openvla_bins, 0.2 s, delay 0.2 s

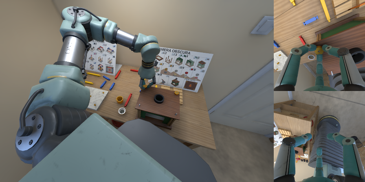R 529 228 169, -23 48 84, -58 63 -52, 49, tips 0 -33 147, 28 16 147, -28 16 146. L 53 -33 572, 0 64 77, 99 13 -11, 20, tips 0 18 146, 16 -9 146, -16 -8 146. Base. Head 35 50. Camera 599, 0 -64 -77

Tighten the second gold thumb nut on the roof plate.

128 128 128 128 128 128 89 128 128 128 128 128 128 128 128 128 128 127 129 128 187 199 10 128 128 128 128 128 128 128 128 128 128 128 128 128 128
